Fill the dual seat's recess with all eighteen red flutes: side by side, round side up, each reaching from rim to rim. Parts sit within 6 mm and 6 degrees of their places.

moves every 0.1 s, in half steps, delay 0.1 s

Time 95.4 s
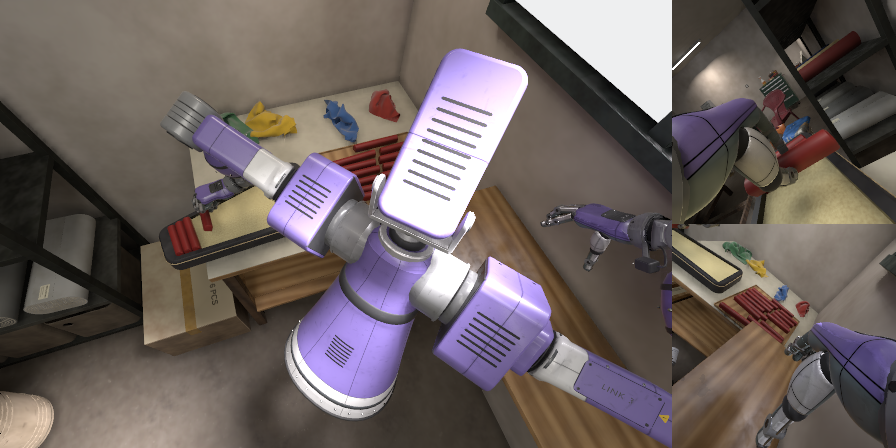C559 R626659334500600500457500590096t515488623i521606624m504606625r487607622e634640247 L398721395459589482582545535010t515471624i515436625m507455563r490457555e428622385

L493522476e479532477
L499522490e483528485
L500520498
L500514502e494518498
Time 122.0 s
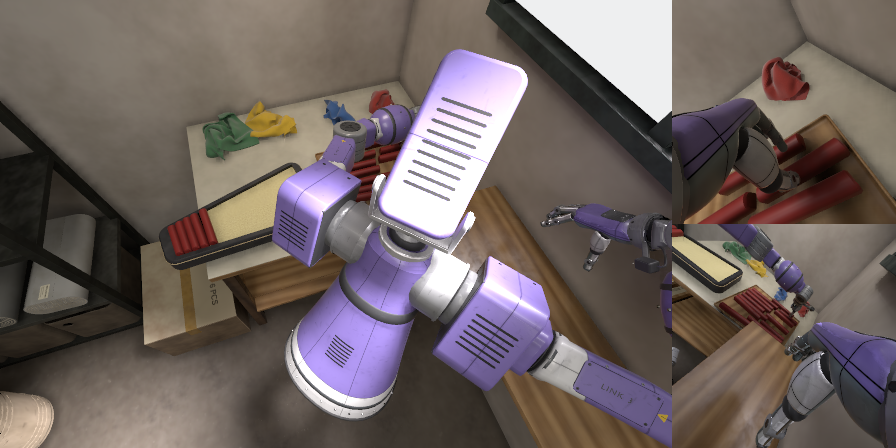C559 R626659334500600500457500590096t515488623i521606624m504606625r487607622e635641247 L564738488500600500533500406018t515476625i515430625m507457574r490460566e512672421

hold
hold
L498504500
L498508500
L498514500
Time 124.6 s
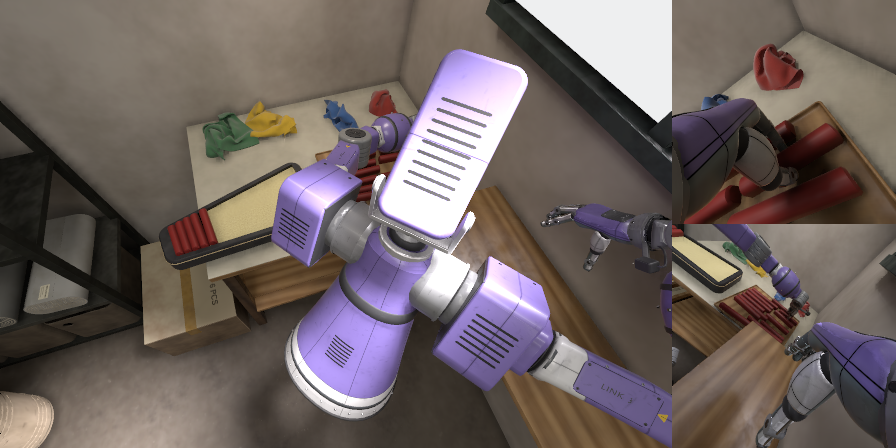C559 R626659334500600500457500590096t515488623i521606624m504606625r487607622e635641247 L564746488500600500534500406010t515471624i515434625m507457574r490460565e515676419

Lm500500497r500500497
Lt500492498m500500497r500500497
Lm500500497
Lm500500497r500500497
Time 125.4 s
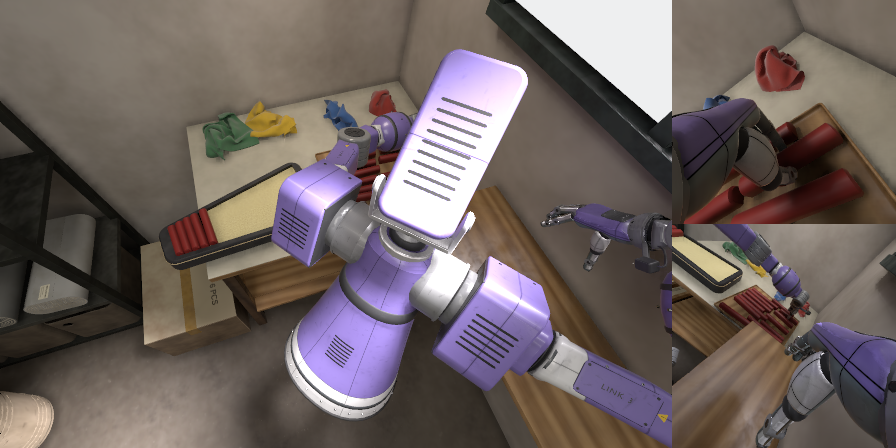C559 R626659334500600500457500590096t515488623i521606624m504606625r487607622e635641247 L564743488500600500534500406010t515470624i515434625m507456566r490459557e514675419

L500458498m500500497r500499499e481476513
L500450500
L500442502m500499499r500499499
L496442500
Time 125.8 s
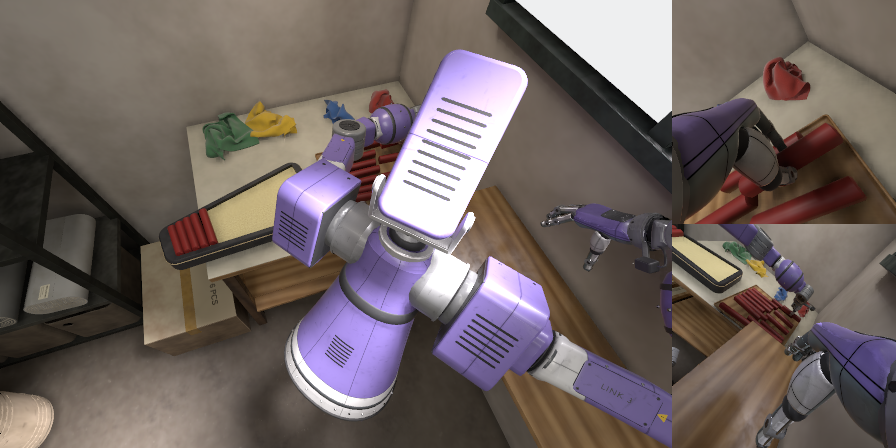C559 R626659334500600500457500590096t515488623i521606624m504606625r487607622e635641247 L564735488500600500534500406010t515470624i515434625m507456563r490458557e511671422

L490444499
L484446499
L468458498500496500500
L446470495502490500500
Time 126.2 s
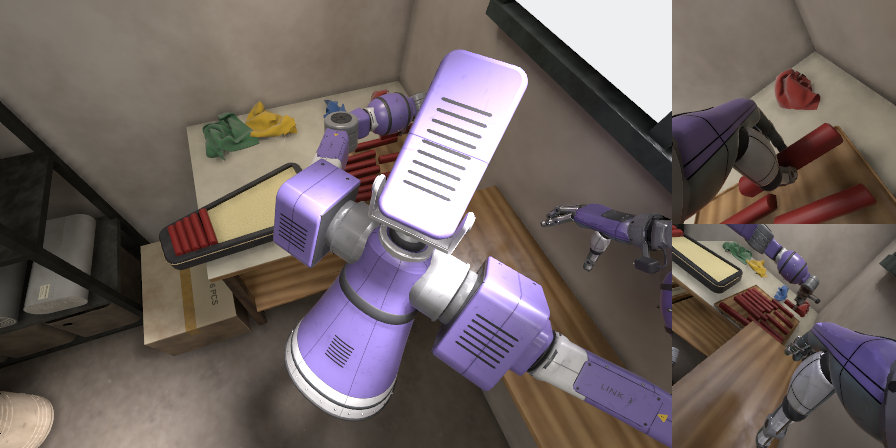C559 R626659334500600500457500590096t515488623i521606624m504606625r487607622e635641247 L561723487500600500534500406010t515470624i515434625m507455563r490458556e506667424

L424482496504484502500e431488508
L408492495504480502500
L398496492504478504500
L393498488504478504500
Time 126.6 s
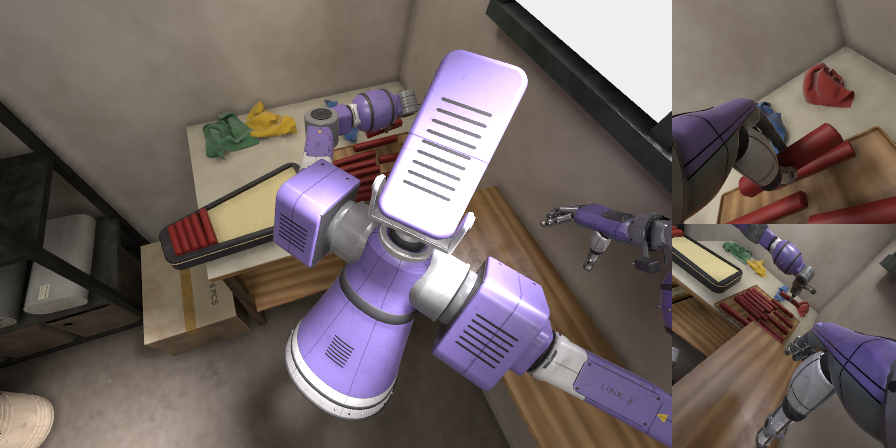C559 R626659334500600500457500590096t515488623i521606624m504606625r487607622e635641247 L542720486499600503547504412010t515470624i515434625m507455563r490458556e489665425

L393500482506478504500
L393500476506478504500
L397502474504478504500e425488484
L401502478504476504500
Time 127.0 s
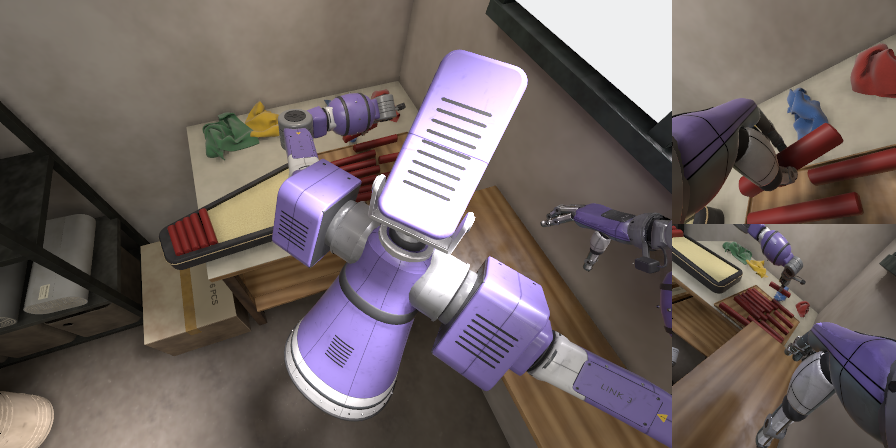C559 R626659334500600500457500590096t515488623i521606624m504606625r487607622e635641247 L523720483496600507558508419010t515470624i515434625m507455563r490458556e475664424

L401502476504476504500
L401504470504476506500
L404502465504476506500
L400500460504474506500
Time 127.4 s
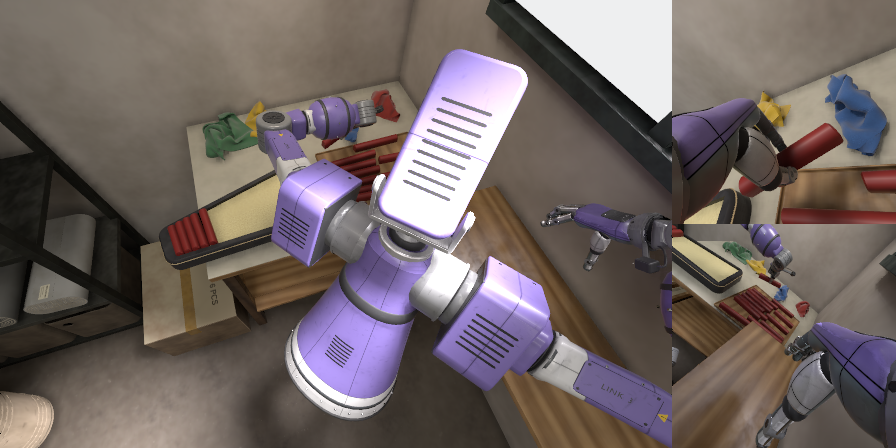C559 R626659334500600500457500590096t515488623i521606624m504606625r487607622e635641247 L502720477491599509571513430010t515470624i515434625m507455563r490458556e461662419

L402498460504476506500
L398498460504474506500
L402500458504474506500
L404500453502474506500
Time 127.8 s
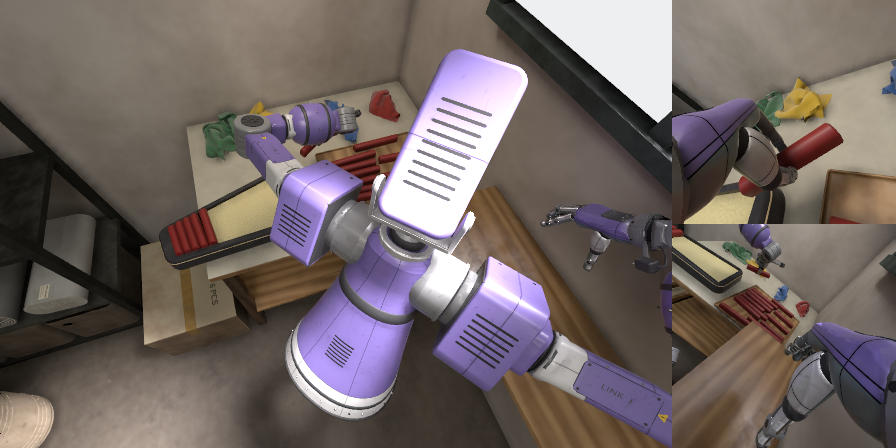C559 R626659334500600500457500590096t515488623i521606624m504606625r487607622e635641247 L478720468485598511583519447010t515470624i515434625m507455563r490458556e445657410

L415500449502474506500
L415500443502472508500
L415500437502472508500
L414502431502472508500
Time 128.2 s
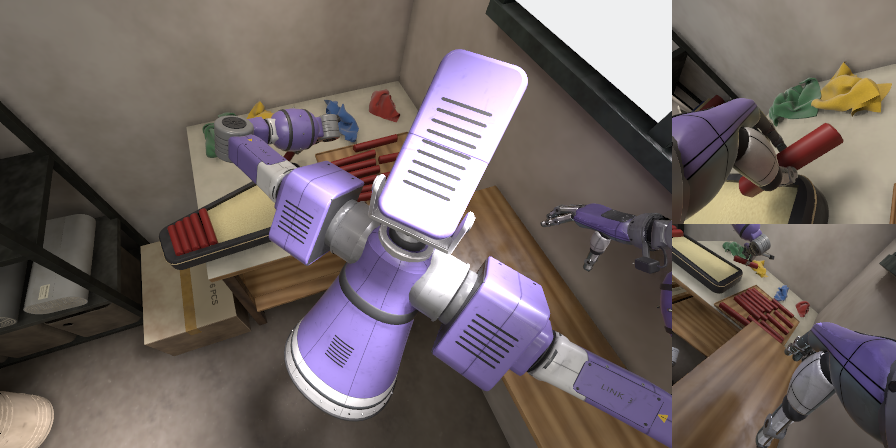C559 R626659334500600500457500590096t515488623i521606624m504606625r487607622e634641247 L463720457479597509589523462010t515470624i515434625m507455563r490458556e438653405

L418502429502472508500
L420500427502470508500
L424498428501470510500e472474464
L426496430499470510500
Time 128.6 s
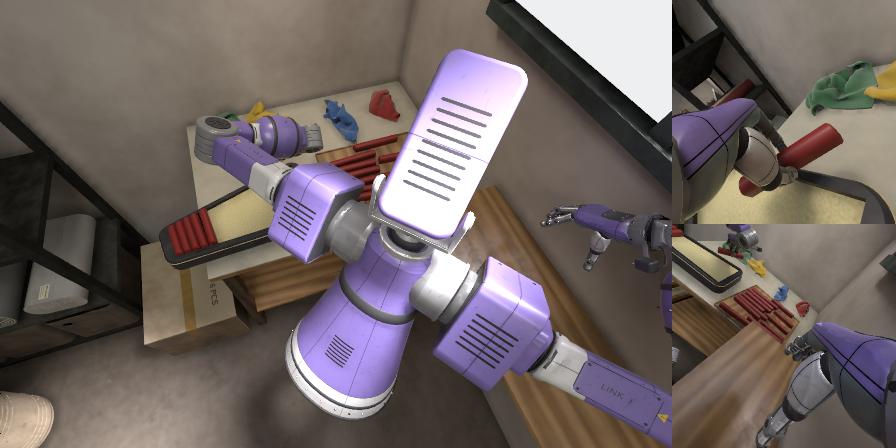C559 R626659334500600500457500590096t515488623i521606624m504606625r487607622e635641247 L445720442472596506594529481010t515470624i515434625m507455563r490458556e431646397

L428498430500468508500
L428500428499468510500
L430504422497468510500
L436506422497468510500e484482469
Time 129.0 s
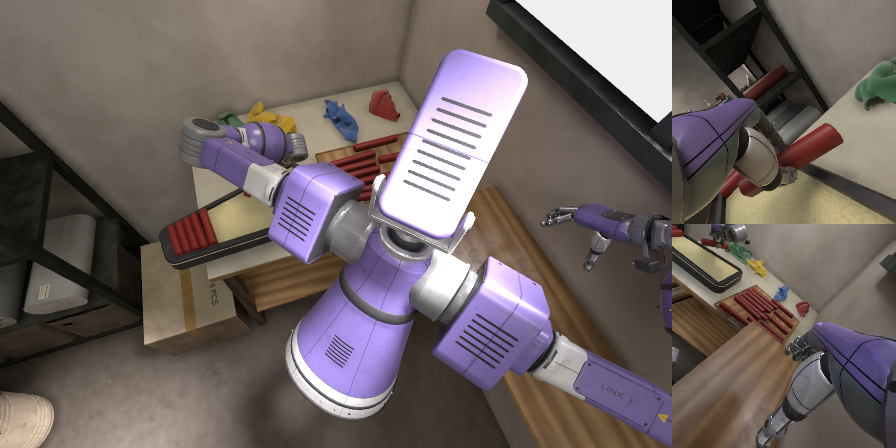C559 R626659334500600500457500590096t515488623i521606624m504606625r487607622e635641247 L430720427465594499594535502010t515470624i515434625m507455563r490458556e426641389

L437506416497466510500
L441504417497466510500i501510497r500499500
L445502415497464510500
L452504421497466510500
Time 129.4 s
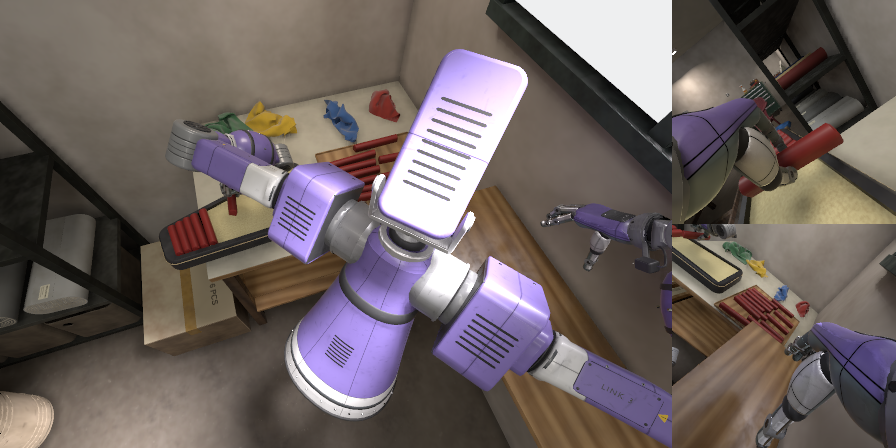C559 R626659334500600500457500590096t515488623i521606624m504606625r487607622e634641247 L416721407460591488587542527010t515470624i515435625m507455563r490457556e423635382

L462510432496470508500
L473518450496478506500e496504494
L482524467498486504500
L491528483e496520500
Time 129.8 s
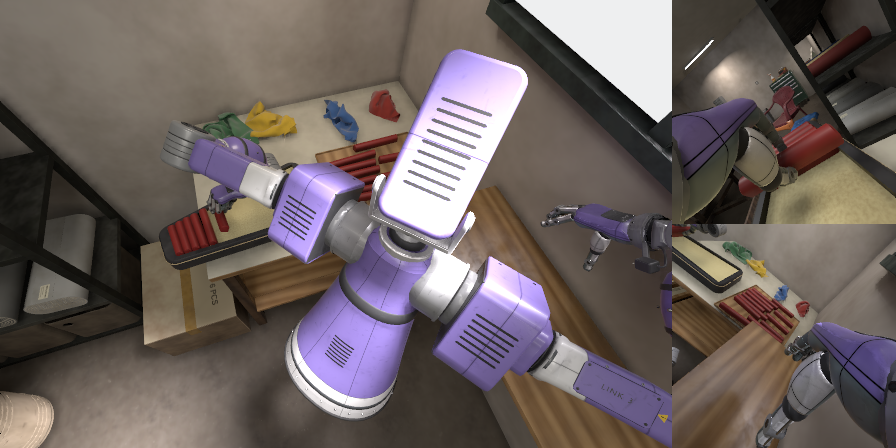C559 R626659334500600500457500590096t515488623i521606624m504606625r487607622e634641247 L409723396458588479579547539010t515471624i515435625m507455563r490457556e422635380

L496526492e494524496
L498522498
L500514500e498516498
Re498494498 L500506500
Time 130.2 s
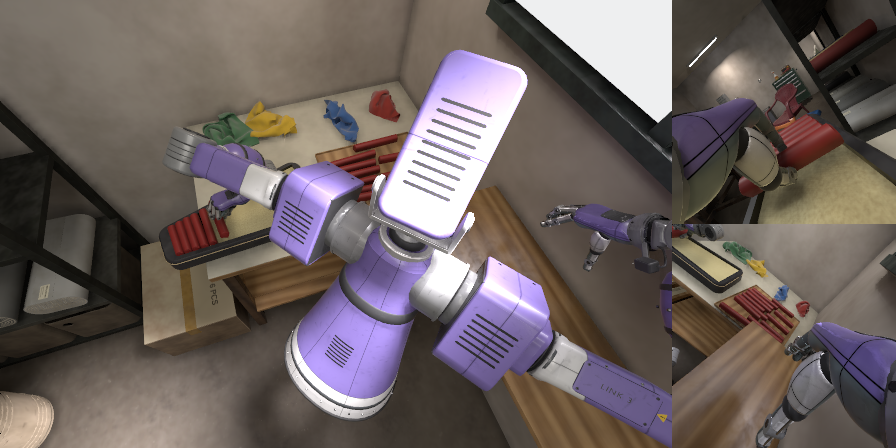C559 R626659334500600500457500590096t515488623i521606624m504606625r487607622e635641247 L408728394458588479579547540010t515471624i515435625m507455563r490457556e422639380

hold
hold
hold
L500502500
